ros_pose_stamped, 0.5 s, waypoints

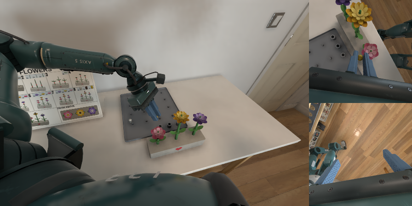R 229 -542 1148, 0 0 -100, 0 -100 0, 110. L 371 159 1005, 0 -50 -87, -100 1 0, 14. Base. Head 26 44. Camera 103 36 1358, 65 31 -70, 44 -90 0
right_pose: {position: {x: 0.2294, y: -0.5417, z: 1.1485}, orientation: {x: 1.000, y: 0.000, z: 0.000, w: 0.000}}
right_gripper: {position: 0.1100}
left_pose: {position: {x: 0.3712, y: 0.1592, z: 1.0047}, orientation: {x: 0.680, y: -0.686, z: 0.183, w: 0.181}}
left_gripper: {position: 0.0137}
base: {forward: 0.0000, left: 0.0000, turn_left: 0.000}
head: {pan: 0.453, tilt: 0.770}

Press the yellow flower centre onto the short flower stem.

right_pose: {position: {x: 0.2295, y: -0.5417, z: 1.1486}, orientation: {x: 1.000, y: 0.000, z: 0.000, w: 0.000}}
left_pose: {position: {x: 0.3366, y: 0.1318, z: 0.9952}, orientation: {x: 0.656, y: -0.709, z: 0.175, w: 0.189}}
left_gripper: {position: 0.0088}
base: {forward: 0.0001, left: -0.0002, turn_left: 0.000}
head: {pan: 0.451, tilt: 0.769}
